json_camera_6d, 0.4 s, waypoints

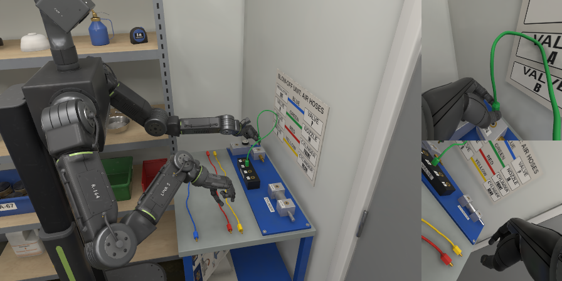R 51 193 913, 31 90 30, 94 -34 5, 13, tips 12 21 105, 13 57 105, 5 37 62, -8 34 55, -18 33 50. L 220 -5 1318, 72 66 23, -19 50 -85, 4, tips 14 -28 104, 14 -50 105, 5 -38 52, -8 -36 47, -18 -35 43. Base. Camera 767, -3 -87 -50
{"right": {"position": [0.051, 0.193, 0.913], "rotation": [-0.152, -0.267, 0.952, 0.938, -0.343, 0.053], "gripper": 0.013, "thumb": [0.012, 0.021, 0.105], "index": [0.013, 0.057, 0.105], "middle": [0.005, 0.037, 0.062], "ring": [-0.008, 0.034, 0.055], "little": [-0.018, 0.033, 0.050]}, "left": {"position": [0.220, -0.005, 1.318], "rotation": [0.670, -0.568, -0.479, -0.188, 0.495, -0.848], "gripper": 0.004, "thumb": [0.014, -0.028, 0.104], "index": [0.014, -0.050, 0.105], "middle": [0.005, -0.038, 0.052], "ring": [-0.008, -0.036, 0.047], "little": [-0.018, -0.035, 0.043]}, "base": [0.000, 0.000, 0.000]}

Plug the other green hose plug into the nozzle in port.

{"right": {"position": [0.052, 0.193, 0.913], "rotation": [-0.152, -0.268, 0.951, 0.938, -0.343, 0.053], "gripper": 0.013, "thumb": [0.012, 0.021, 0.105], "index": [0.013, 0.057, 0.105], "middle": [0.005, 0.036, 0.062], "ring": [-0.008, 0.034, 0.055], "little": [-0.018, 0.033, 0.050]}, "left": {"position": [0.220, -0.005, 1.318], "rotation": [0.670, -0.567, -0.479, -0.188, 0.495, -0.848], "gripper": 0.000, "thumb": [0.014, -0.036, 0.102], "index": [0.015, -0.040, 0.102], "middle": [0.005, -0.038, 0.052], "ring": [-0.009, -0.036, 0.047], "little": [-0.018, -0.034, 0.043]}, "base": [0.000, 0.000, 0.000]}
